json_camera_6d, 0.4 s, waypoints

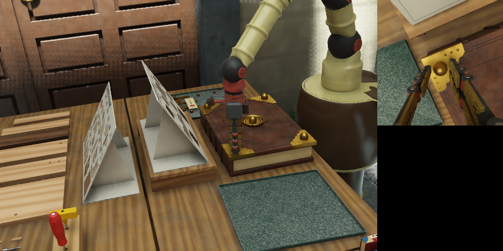R 164 68 1460, 7 88 46, 13 -47 87, 38. Base. Camera 1720, -7 -88 -46
{"arm": {"position": [0.164, 0.068, 1.460], "rotation": [-0.989, 0.006, 0.145, 0.126, -0.469, 0.874], "gripper": 0.038}, "base": [0.000, 0.000, 0.000]}

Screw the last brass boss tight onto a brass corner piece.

{"arm": {"position": [0.164, 0.068, 1.461], "rotation": [-0.989, 0.005, 0.147, 0.127, -0.469, 0.874], "gripper": 0.018}, "base": [0.000, 0.000, 0.000]}
